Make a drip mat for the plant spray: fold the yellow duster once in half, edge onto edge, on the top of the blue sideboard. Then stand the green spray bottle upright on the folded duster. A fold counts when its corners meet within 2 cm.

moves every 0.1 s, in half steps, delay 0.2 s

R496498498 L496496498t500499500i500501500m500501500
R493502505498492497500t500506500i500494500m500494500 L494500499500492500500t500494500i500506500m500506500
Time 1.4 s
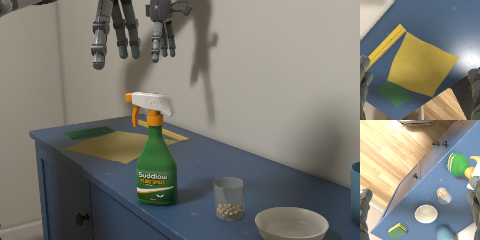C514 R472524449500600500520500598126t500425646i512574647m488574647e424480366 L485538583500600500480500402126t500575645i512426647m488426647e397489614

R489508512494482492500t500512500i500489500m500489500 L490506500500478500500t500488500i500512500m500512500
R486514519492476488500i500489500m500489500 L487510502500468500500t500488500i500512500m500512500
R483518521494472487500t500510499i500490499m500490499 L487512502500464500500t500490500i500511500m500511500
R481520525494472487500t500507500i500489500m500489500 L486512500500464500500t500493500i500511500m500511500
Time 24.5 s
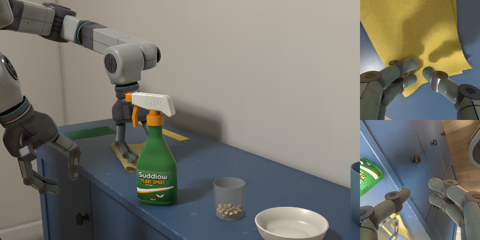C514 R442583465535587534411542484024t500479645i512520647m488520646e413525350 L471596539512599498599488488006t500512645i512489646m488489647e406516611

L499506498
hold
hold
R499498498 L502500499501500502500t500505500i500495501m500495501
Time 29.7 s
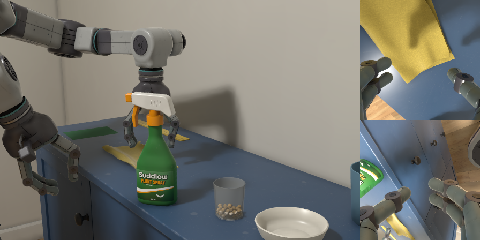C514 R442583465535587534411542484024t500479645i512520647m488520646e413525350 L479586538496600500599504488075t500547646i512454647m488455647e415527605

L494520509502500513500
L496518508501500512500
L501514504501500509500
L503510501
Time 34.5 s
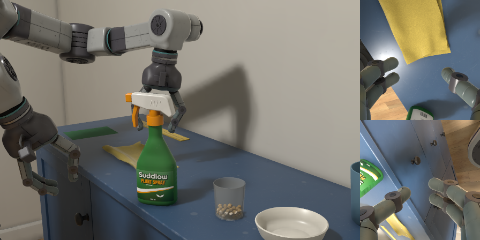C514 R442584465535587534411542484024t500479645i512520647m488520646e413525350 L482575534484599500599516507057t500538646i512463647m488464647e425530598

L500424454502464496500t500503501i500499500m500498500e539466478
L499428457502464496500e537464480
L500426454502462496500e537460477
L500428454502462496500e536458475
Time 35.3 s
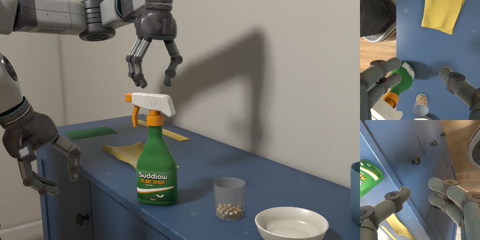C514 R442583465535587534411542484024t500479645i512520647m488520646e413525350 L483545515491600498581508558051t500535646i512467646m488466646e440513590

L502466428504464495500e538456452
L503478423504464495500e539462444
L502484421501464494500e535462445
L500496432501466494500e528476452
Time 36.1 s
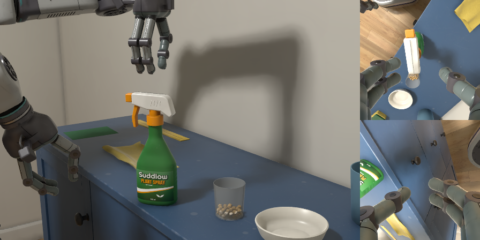C514 R442583465535587534411542484024t500479645i512520647m488520646e413525350 L485533486499600500538500593051t500535646i512467646m488466646e454497571

L500526500
L498514501
hold
hold
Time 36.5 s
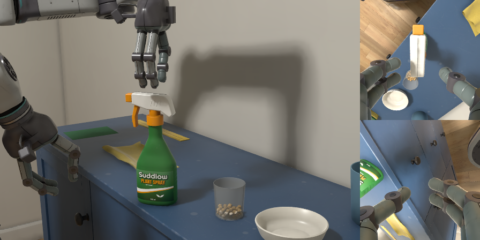C514 R442584465535587534411542484024t500479645i512520647m488520646e413525350 L486540484500600500531500595051t500535646i512467646m488466646e454499571

hold
L497512499
L497526499
L496534498500498500500
L498534497
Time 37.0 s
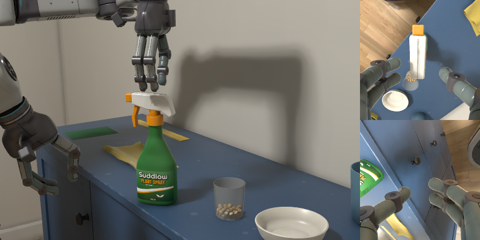C514 R442583465535587534411542484024t500479645i512520647m488520646e413525350 L486542484500600500531500595051t500535646i512467646m488466646e454500571

L498528497
L497520499
L497508499
L497502499
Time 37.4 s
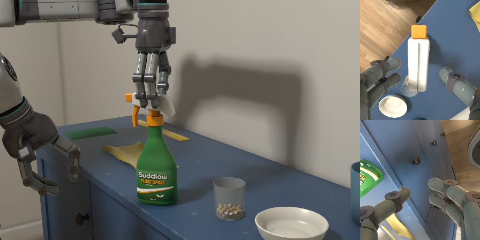C514 R442584465535587534411542484024t500479645i512520647m488520646e413525350 L486549484500600500531500595051t500535646i512467646m488466646e454503571

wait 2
Lt500497500i500502500m500502500
Lt500495500i500505500m500505500
L497496499t500495500
Lt500495500i500505500m500505500
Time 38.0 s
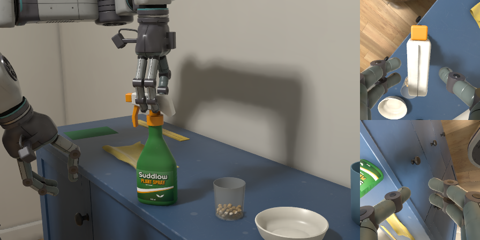C514 R442584465535587534411542484024t500479645i512520647m488520646e413525350 L486551484500600499531501595050t500534646i512467646m488467646e454504572

Lt500494500i500505500m500505500
Lt500494500i500505500
Lt500494500i500505500m500504500
Lt500494500i500504500m500504500
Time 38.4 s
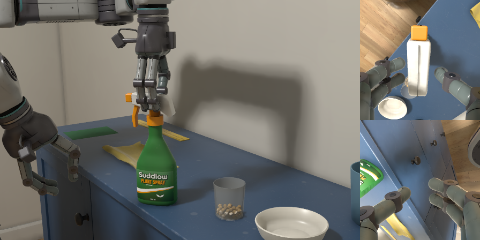C514 R442584465535587534411542484024t500479645i512520647m488520646e413525350 L486551484500600500531501595037t500527646i512473646m488473646e454504572

Lt500494500i500504500m500504500
Lt500494500i500504500m500504500
Lt500494500i500504500m500504500
Lt500494500i500499500m500504500
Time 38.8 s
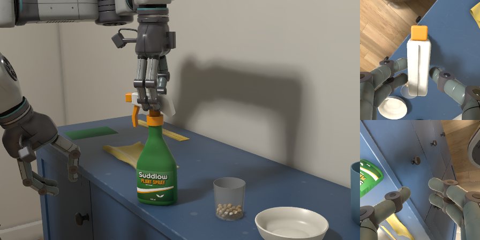C514 R442584465535587534411542484024t500479645i512520647m488520646e413525350 L486551484500600499531501595026t500520646i512478646m488477646e454504572

Lt500499500i500499500m500504500
Lt500494498i500505499m500504499
Lt500484493i500513496m500511496
Lt500475487i500520493m500518493
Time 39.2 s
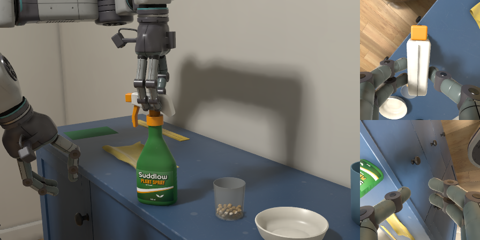C514 R442583465535587534411542484024t500479645i512520647m488520646e413525350 L486551484500600500531501595022t500517646i512478647m488479647e454504572

Lt500474486i500520492m500520492
Li500521492m500520492
hold
hold
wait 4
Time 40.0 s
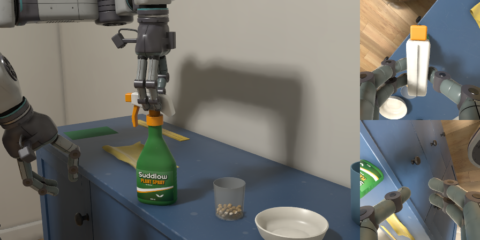C514 R442583465535587534411542484024t500479645i512520647m488520646e413525350 L486551484500600499531501595018t500515645i512480646m488480646e454504572

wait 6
L497494499
L497482499
L499466498
L499454498
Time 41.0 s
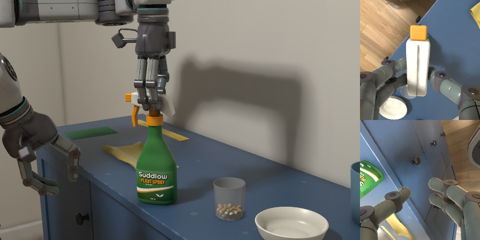C514 R442584465535587534411542484024t500479645i512520647m488520646e413525350 L486550484500600500531500595018t500515645i512480646m488480646e454504572

L496448498
L494464499
L497482499
hold
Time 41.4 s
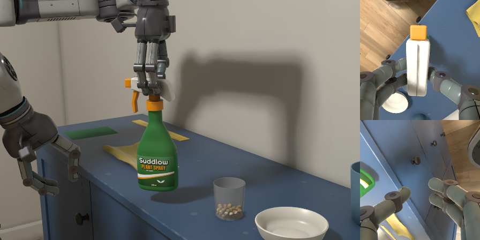C514 R442583465535587534411542484024t500479645i512520647m488520646e413525350 L486542484500600499531501595018t500515645i512480646m488480646e454501571

hold
hold
hold
L496494501
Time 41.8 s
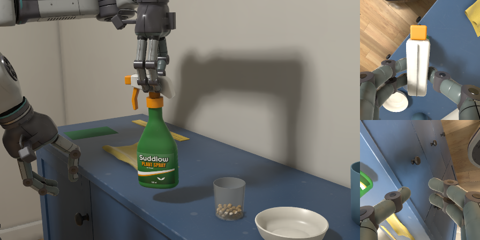C514 R442584465535587534411542484024t500479645i512520647m488520646e413525350 L486542484500600500531501595018t500515645i512480646m488480646e454501571

L496496501
hold
hold
hold
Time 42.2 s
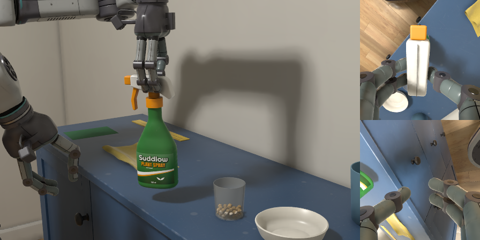C514 R442583465535587534411542484024t500479645i512520647m488520646e413525350 L486542484500600499531501595018t500515645i512480646m488480646e454501571

L493492512502508499500
L492492527502518499500
L489492541500522500500
L485492549500520500500
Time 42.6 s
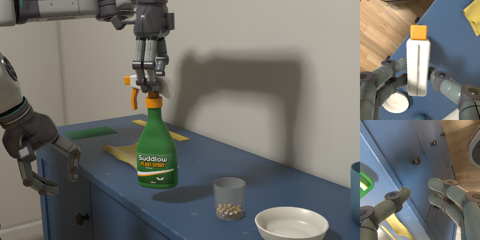C514 R442584465535587534411542484024t500479645i512520647m488520646e413525350 L485542485500600500533500594018t500515645i512480646m488480646e454501572

L483492560500520500500
L483492567500522500500
L481492578501524502500e452498562
L478490585501524502500e443496566
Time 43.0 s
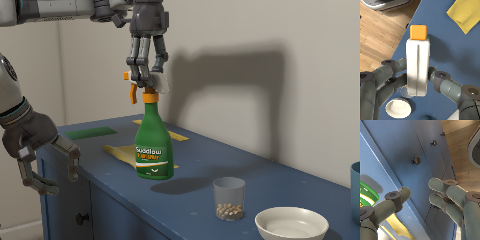C514 R442583465535587534411542484024t500479645i512520647m488520646e413525350 L483541498500600500549500587018t500515645i512480646m488480646e448501581

L478490592500522500500
L477490593500522500500
L475492595503524501500
L477490593503524501500
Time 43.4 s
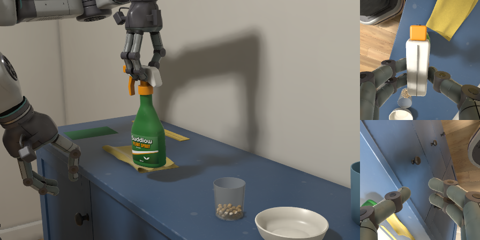C514 R442583465535587534411542484024t500479645i512520647m488520646e413525350 L479541517500600499563500577018t500515645i512480646m488480646e436501595

L478490592500522500500
L478490588500522500500t500476488m500521492
L479490582500522500500
L480490574501522502500
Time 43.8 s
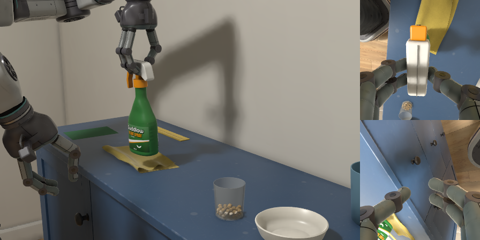C514 R442584465535587534411542484024t500479645i512520647m488520646e413525350 L474540537500600499576500565018t500515645i512480646m488480646e418502607

L485494563503522501500
L488500550502520499500
L491510533500516500500
L492520517500510500500
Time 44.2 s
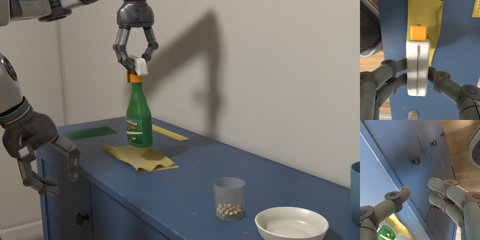C514 R442584465535587534411542484024t500479645i512520647m488520646e413525350 L471540553500600500586500552018t500515645i512480646m488480646e403501613

L496524505
L497524499
L498518497
L496512498
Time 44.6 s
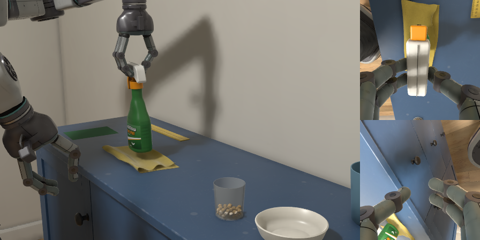C514 R442584465535587534411542484024t500479645i512520647m488520646e413525350 L470546557500600500589500546018t500515645i512480646m488480646e398501615

L496508498
L496508498
hold
L499496498
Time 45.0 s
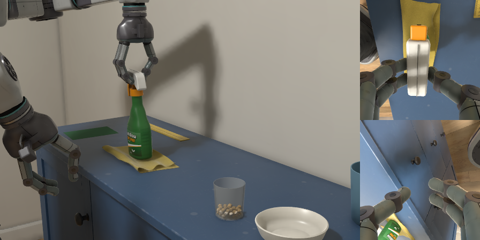C514 R442584465535587534411542484024t500479645i512520647m488520646e413525350 L470550557500600500589500546018t500515645i512480646m488480646e397501615

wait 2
L496498498t500482492i500516495m500516494
Lt500494498i500506499m500506499
L497496499t500501500i500499500m500499500
Lt500501500i500499500
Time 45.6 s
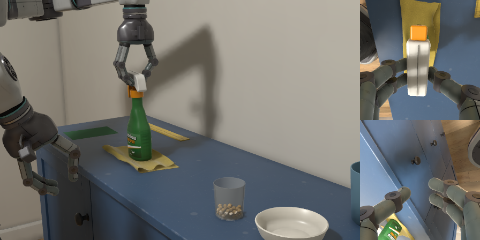C514 R442584465535587534411542484024t500479645i512520647m488520646e413525350 L470551556500600500589500546018t500515645i512480646m488480646e397501615

Lt500501500i500498500m500498500
Lt500502500i500498500m500498500
Lt500507500i500494500m500494500
Lt500515499i500489500m500489500
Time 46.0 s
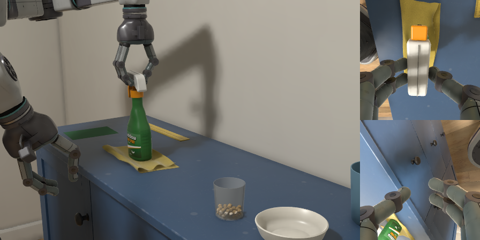C514 R442584465535587534411542484024t500479645i512520647m488520646e413525350 L470550557500600500589500546023t500518646i512478647m488478646e397501615

Lt500517500i500486500m500486500
Li500490500m500490500
Li500496500m500495500
hold
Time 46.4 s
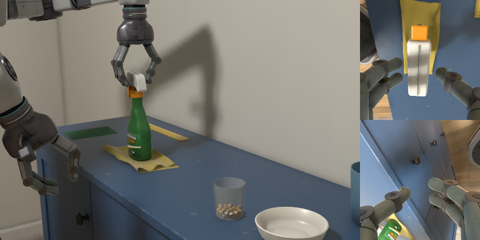C514 R442584465535587534411542484024t500479645i512520647m488520646e413525350 L470550557500600500589500546048t500532645i512467647m488467647e397501615

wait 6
L496494498
L496480498
L496462498
L495446496
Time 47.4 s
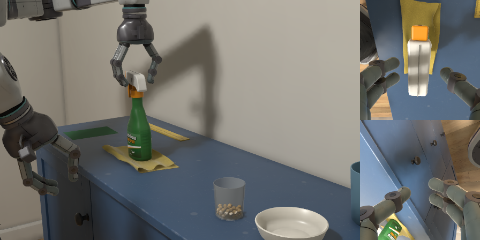C514 R442584465535587534411542484024t500479645i512520647m488520646e413525350 L470550557500600500589500546054t500536646i512465647m488465647e397501615

L489436491
L467440477
L446450464
L435462458
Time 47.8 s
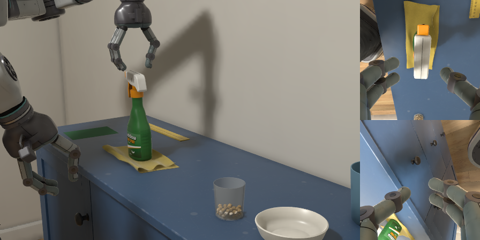C514 R442584465535587534411542484024t500479645i512520647m488520646e413525350 L468539555500600500589500546054t500536646i512465647m488465647e398501615

L435472458
L444478461
L458484471
L476490483
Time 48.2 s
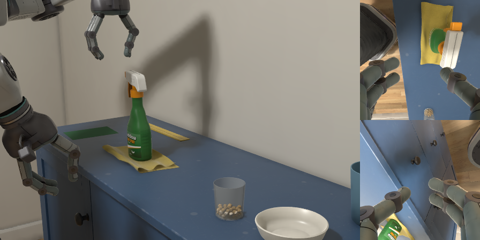C514 R442583465535587534411542484024t500479645i512520647m488520646e413525350 L455532547500600500589500546054t500536646i512465647m488464647e397500615

hold
L496498498
L497498499
hold
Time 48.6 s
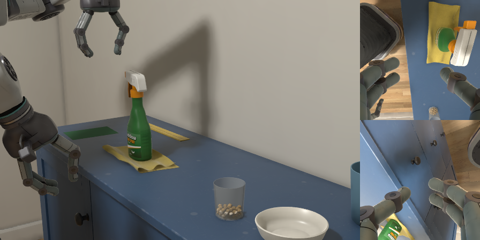C514 R442584465535587534411542484024t500479645i512520647m488520646e413525350 L451530544500600500589500546054t500536646i512465647m488464647e397500615

hold
hold
hold
hold
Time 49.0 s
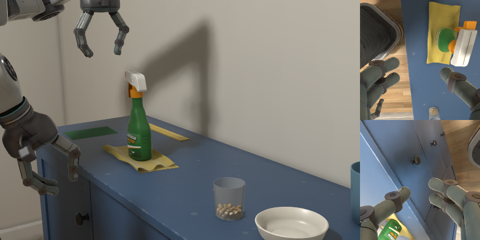C514 R442584465535587534411542484024t500479645i512520647m488520646e413525350 L451530544500600500589500546054t500536646i512465647m488464647e397500615

hold
hold
hold
hold
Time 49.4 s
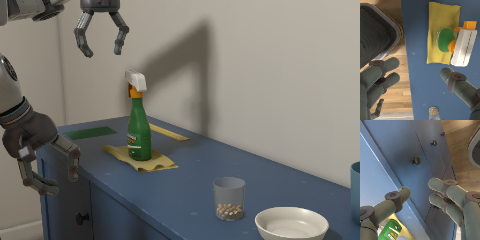C514 R442584465535587534411542484024t500479645i512520647m488520646e413525350 L451531544500600500589500546054t500536646i512465647m488464647e397500615

done
